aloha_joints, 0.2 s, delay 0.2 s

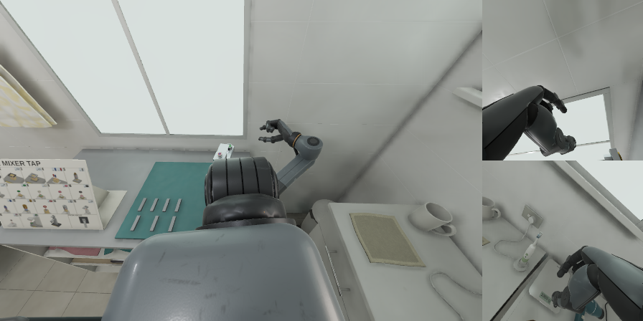R joints 49 60 -48 127 42 -89 74, 559 -137 291, 0 0 -100, 100 -9 0, 15, tips 17 25 123, 25 68 125, 6 44 75, -13 40 66. L joints 0 16 36 88 -77 -95 14, 207 668 246, -94 25 -23, -18 -94 -30, 29, tips 17 -15 124, 26 -78 125, 6 -44 75, -13 -41 67. Torso joints 726. Base. Head 85 46. Camera 58 80 682, 6 69 -72, 100 -9 0
[0.001, 0.285, 0.622, 1.541, -1.346, -1.659, 0.249, 0.30, 0.017, -0.015, 0.124, 0.026, -0.078, 0.125, 0.006, -0.044, 0.075, -0.013, -0.041, 0.067, 0.862, 1.047, -0.846, 2.215, 0.736, -1.559, 1.288, 0.15, 0.017, 0.025, 0.123, 0.025, 0.068, 0.125, 0.006, 0.044, 0.075, -0.013, 0.040, 0.066, 0.726, 0.000, 0.000, 0.000, 1.482, 0.802]

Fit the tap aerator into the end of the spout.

[0.095, 0.348, 0.873, 1.167, -1.501, -1.820, 0.225, 0.30, 0.017, -0.015, 0.124, 0.027, -0.078, 0.125, 0.006, -0.043, 0.075, -0.013, -0.041, 0.067, 0.863, 1.048, -0.845, 2.214, 0.739, -1.558, 1.286, 0.15, 0.017, 0.025, 0.123, 0.026, 0.068, 0.125, 0.006, 0.044, 0.075, -0.013, 0.041, 0.066, 0.726, 0.000, 0.000, 0.000, 1.482, 0.802]
